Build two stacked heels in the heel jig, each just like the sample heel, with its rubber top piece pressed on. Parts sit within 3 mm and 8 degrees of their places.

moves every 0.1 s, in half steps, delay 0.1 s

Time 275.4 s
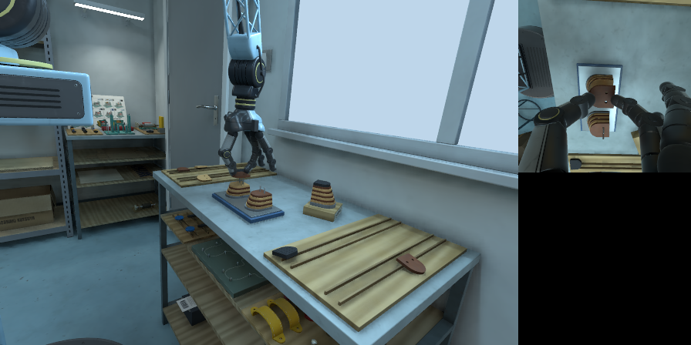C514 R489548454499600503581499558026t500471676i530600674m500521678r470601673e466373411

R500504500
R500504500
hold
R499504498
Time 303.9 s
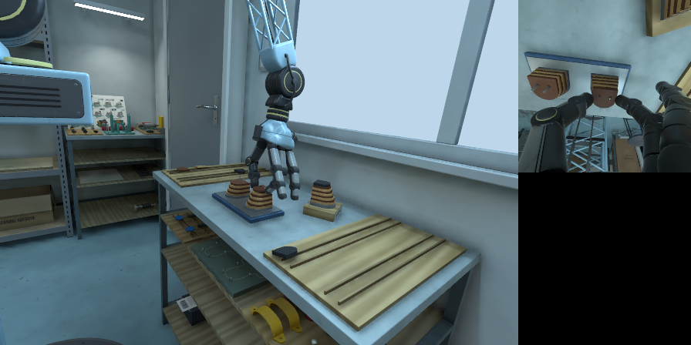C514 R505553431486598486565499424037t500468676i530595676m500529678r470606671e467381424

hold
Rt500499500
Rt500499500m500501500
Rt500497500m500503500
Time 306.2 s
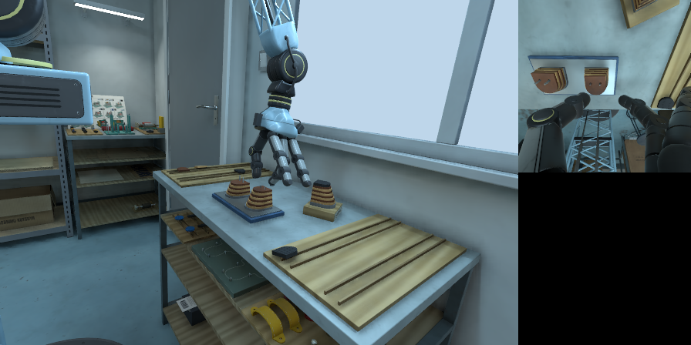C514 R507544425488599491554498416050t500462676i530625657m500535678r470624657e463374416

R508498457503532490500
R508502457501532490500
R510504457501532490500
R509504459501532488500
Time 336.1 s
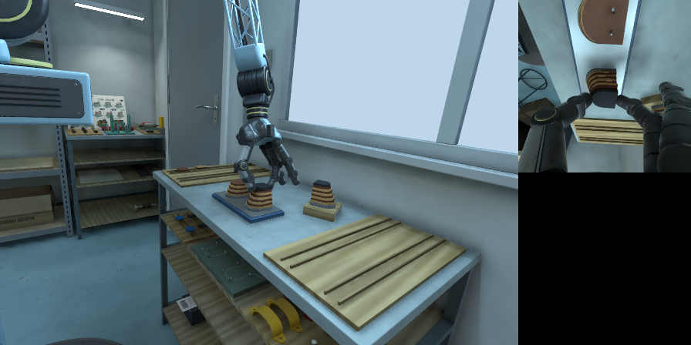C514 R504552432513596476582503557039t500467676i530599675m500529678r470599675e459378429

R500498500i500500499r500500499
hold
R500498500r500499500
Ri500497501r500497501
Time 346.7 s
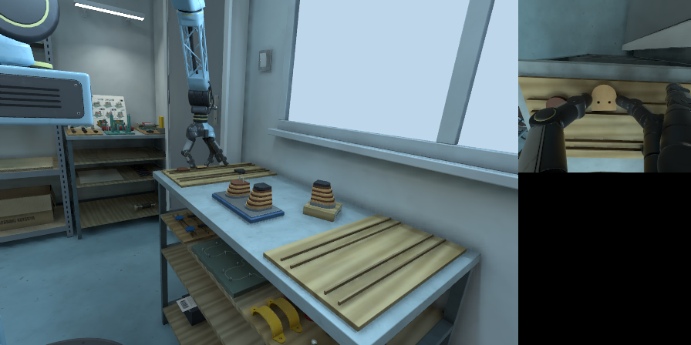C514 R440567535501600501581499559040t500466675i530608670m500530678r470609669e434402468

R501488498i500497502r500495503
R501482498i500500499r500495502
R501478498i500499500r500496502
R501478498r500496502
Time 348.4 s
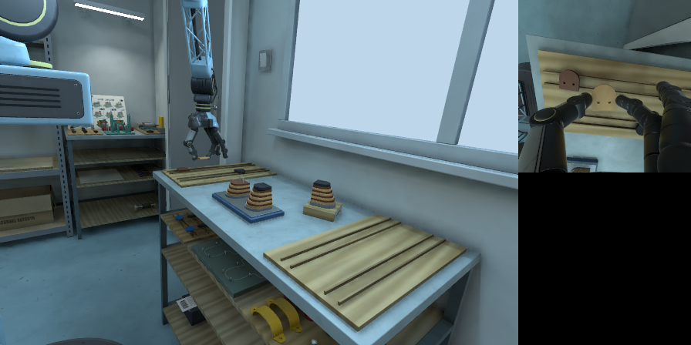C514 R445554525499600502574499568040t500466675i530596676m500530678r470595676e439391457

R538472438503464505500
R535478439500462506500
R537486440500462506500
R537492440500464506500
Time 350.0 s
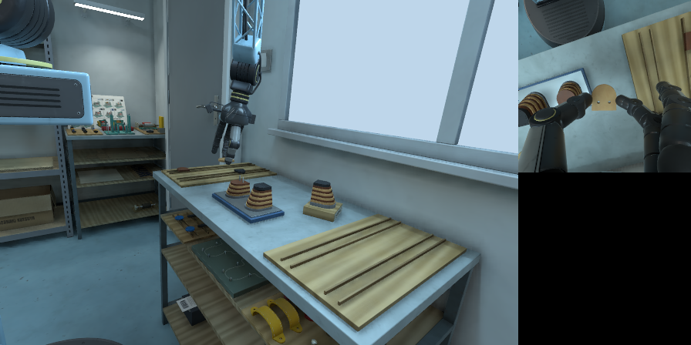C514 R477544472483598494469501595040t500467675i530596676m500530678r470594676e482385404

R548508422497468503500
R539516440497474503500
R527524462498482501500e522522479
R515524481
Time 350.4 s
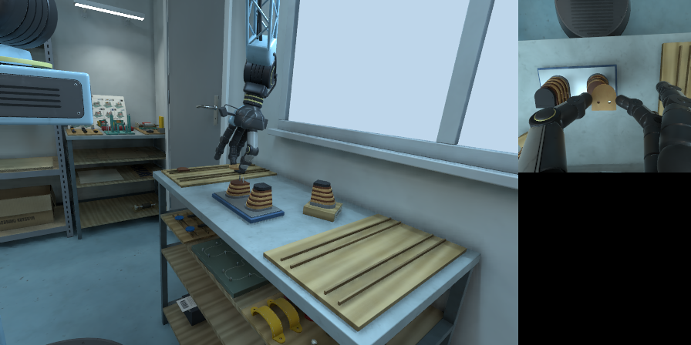C514 R487546456482598488447501585040t500467675i530596676m500530678r470594676e488388393

R505518491498498499500
R501510498
R499504502
hold
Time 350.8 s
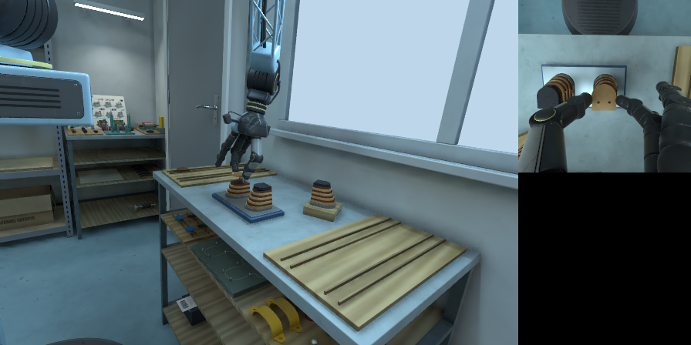C514 R489550453482597486444501583040t500467675i530596676m500530678r470594676e490391393

hold
hold
R499500502502500499500
R499502504
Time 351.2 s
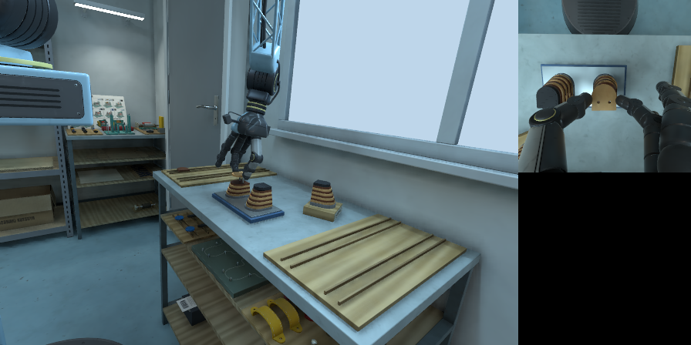C514 R489550453482597486444501583040t500467675i530596676m500530678r470594676e490391393

R499502502503500497500
R501502502
hold
hold
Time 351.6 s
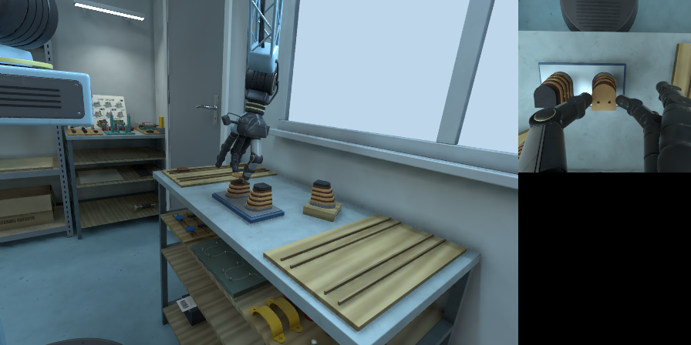C514 R489550454484598488444501583040t500467675i530596676m500530678r470594676e489390393

hold
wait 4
R500502500
hold
R500502500
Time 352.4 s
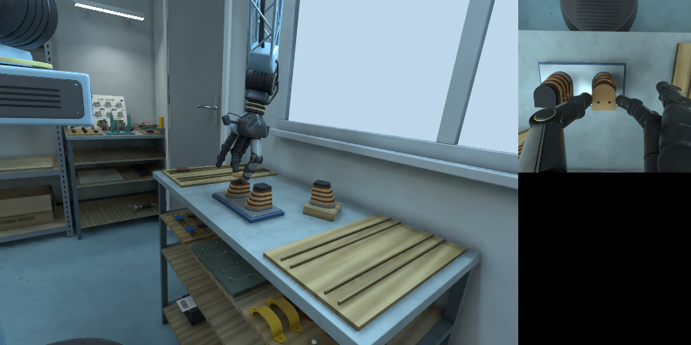C514 R489551454484598488444501583040t500467675i530596676m500530678r470594676e490390393

R500502500
R500504500
R500506500
R500500500
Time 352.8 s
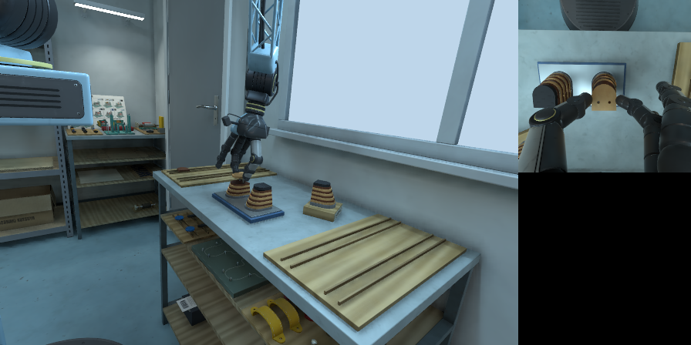C514 R489551454484598488444501583040t500467675i530596676m500530678r470594676e490391394

R500498500
hold
hold
hold
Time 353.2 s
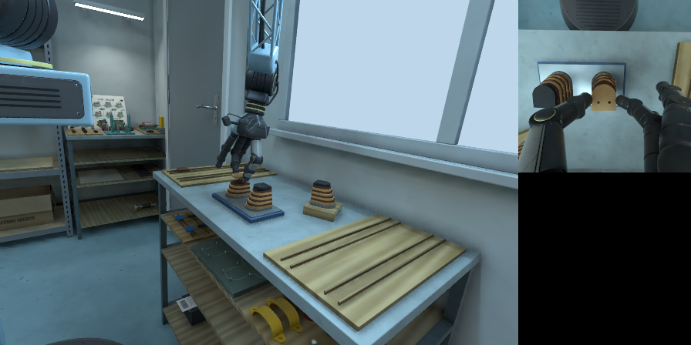C514 R489551454484598488444501583040t500467675i530596676m500530678r470594676e490391394

hold
R500500500501500498500
R498500499
R498500499501502498500
R501500498499502496500
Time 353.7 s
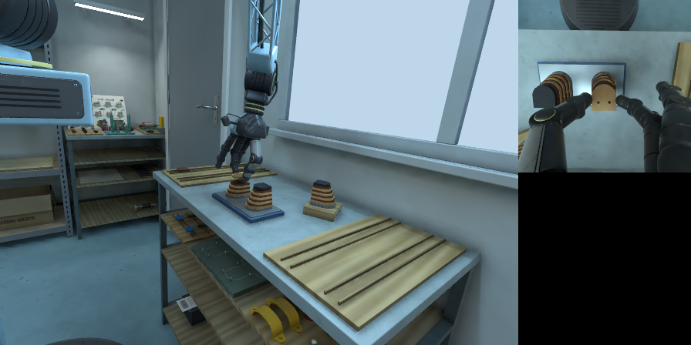C514 R489551454485598489444501583040t500467675i530596676m500530678r470594676e489390394

hold
hold
hold
hold
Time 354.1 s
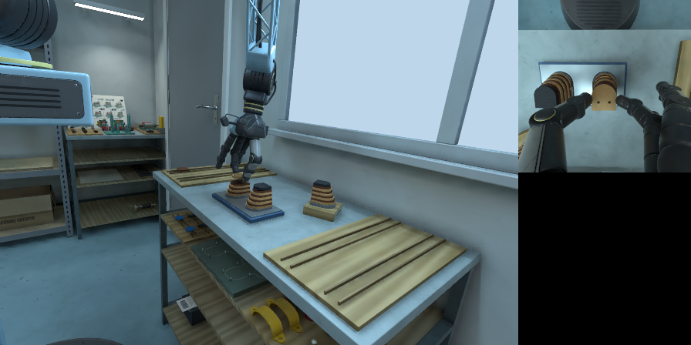C514 R489551454487598488445502584040t500467675i530596676m500530678r470594676e488389395

R498500501
hold
R498502499
R498502499
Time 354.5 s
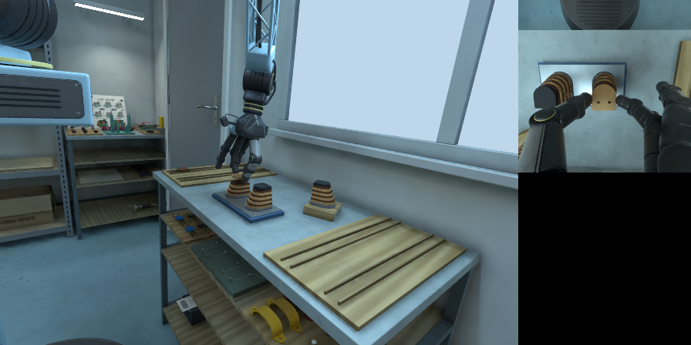C514 R489551454487598488445502583040t500467675i530596676m500530678r470594676e488389395

R498504499
R500504500
hold
R500502500
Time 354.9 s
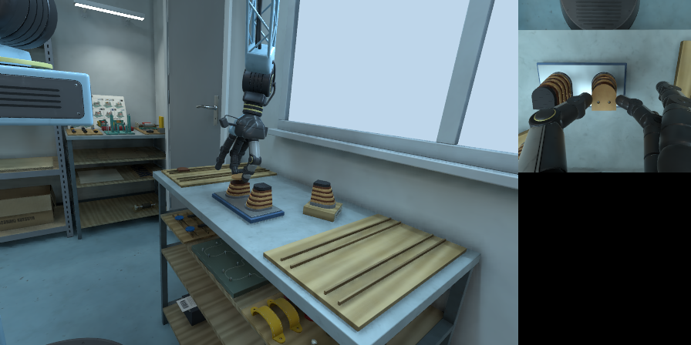C514 R489552454487598488445502583040t500467675i530596676m500530678r470594676e488390396

R500504500
R500504500
R500506500
R500508500
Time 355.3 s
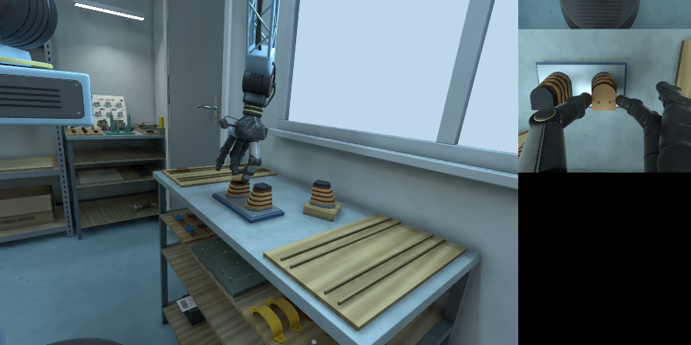C514 R489553454487598488445502583040t500467675i530596676m500530678r470594676e489390396

R500510500
R500510500
R500508500
hold
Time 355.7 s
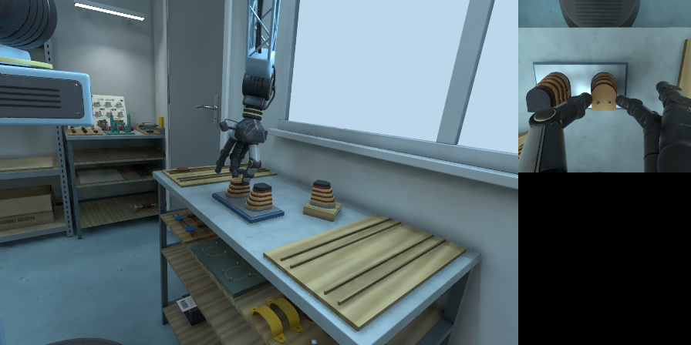C514 R489555454487598488445502583040t500467675i530596676m500530678r470594676e489391397

R500502500
hold
hold
hold
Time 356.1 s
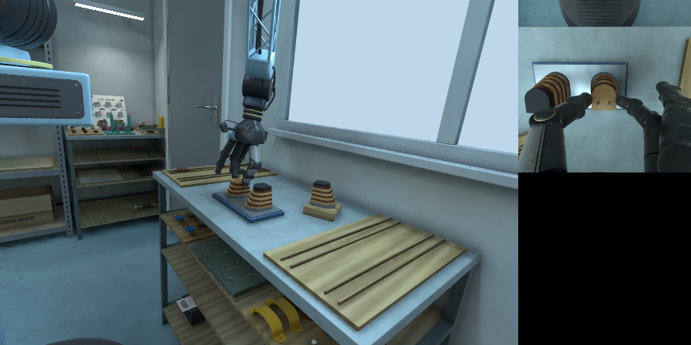C514 R489555454487598488445502583040t500466675i530596676m500530678r470594676e490392397

Rt500504499m500495499
Rt500501500m500499500
Rt500499500m500501500
Rt500499500
Rt500499500m500501500
Rt500498500m500501500
Rt500496500m500503500
hold
Rt500498500i500510495m500503500r500510495
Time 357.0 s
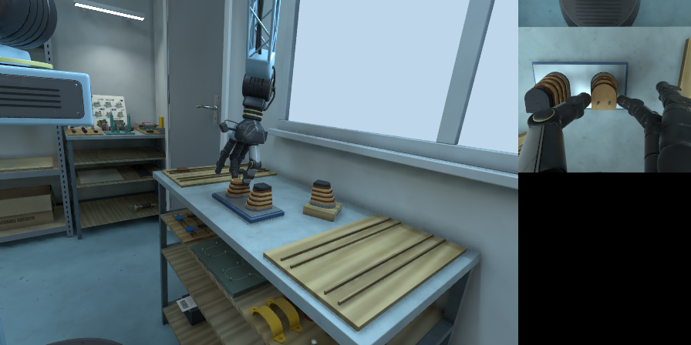C514 R489555454487598488445502583045t500464676i530596676m500532678r470594676e489392397

Ri500517490m500502500r500517491
Ri500521487m500502500r500517491
Ri500518487r500516489
Ri500512490r500514490
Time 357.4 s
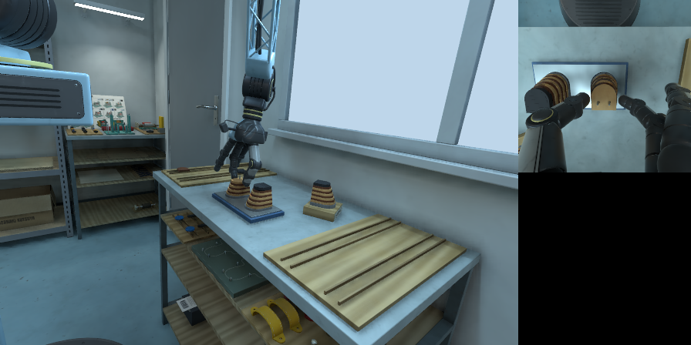C514 R489555454487598488445502583050t500462676i530611668m500535678r470609669e489392397

Ri500507494r500511491
Ri500504496r500507494
R500496500i500503498
R498488499r500505496
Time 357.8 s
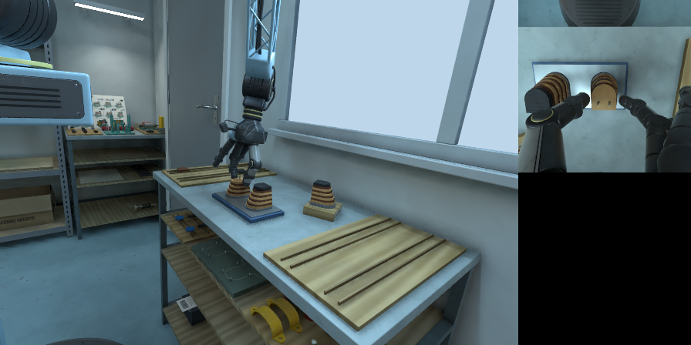C514 R489555454487598488445502583051t500462676i530623658m500536678r470621660e489392397

R495474505500504500500r500505496
R489462509500508500500
R482458522500514500500
R471462536502522499500
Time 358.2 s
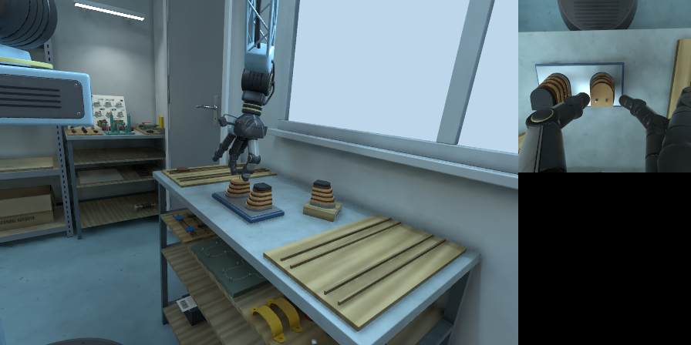C514 R487550455487598489447502585051t500462676i530625657m500536678r470624658e487388396

R464472546503528497500
R456484548501530498500
R456496546501532498500
R457502544501534496500
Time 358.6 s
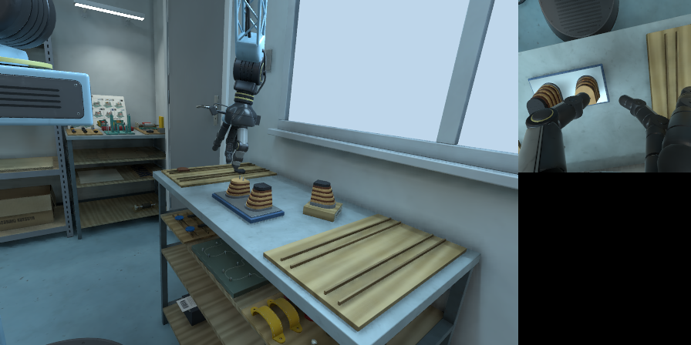C514 R480544464487599493465502594051t500462676i530625657m500536678r470625657e480382401

R455504542501534496500e474492543
R453504541501532496500
R458504540503532497500
R459502543503532497500
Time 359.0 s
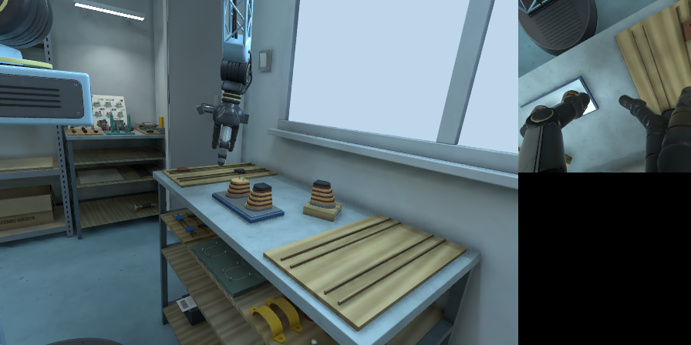C514 R470545474488599496491503600051t500462676i530625657m500536678r470625657e474381412

R457502542501532496500
R457504542501532496500
R457504542501532496500
R455504542501532496500
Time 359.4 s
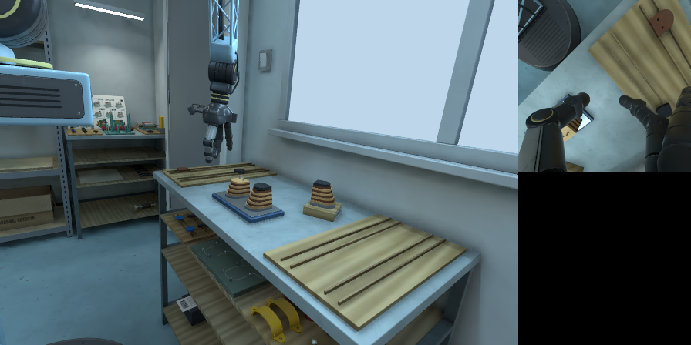C514 R461546483490600500516501599051t500462676i530625657m500536678r470625657e465379422

R455504544501532496500
R455506542501532496500
R458510540499532496500
R459510543499534496500
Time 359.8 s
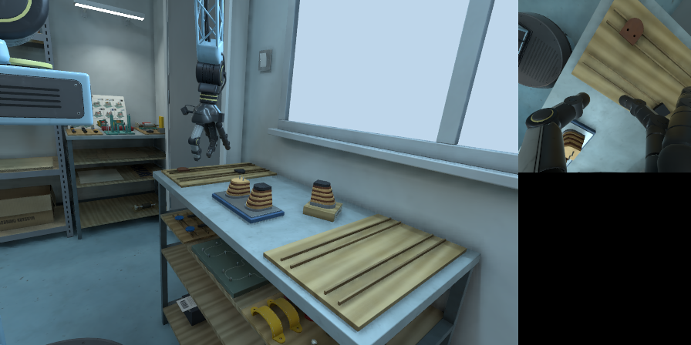C514 R451547493493600502540500592051t500462676i530625657m500536678r470625657e454378433

R456512546499532496500
R454512545499532496500
R455514544499532496500
R457512544499532496500
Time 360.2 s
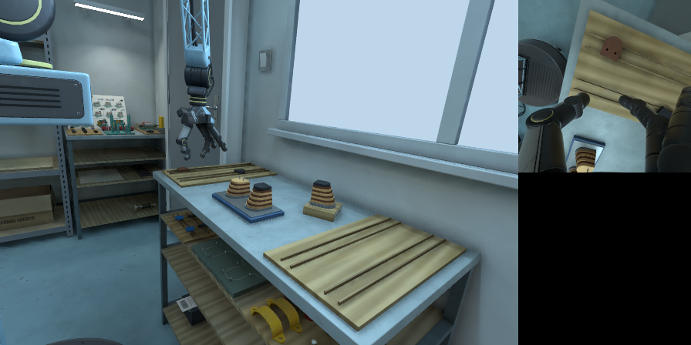C514 R442550503497600502562500578051t500462676i530625657m500536678r470625657e441379445

R457516544499530498500e448518544
R455520544499528498500e450522544
R461528535499524496500e455526544
R468536526499514496500e464528540
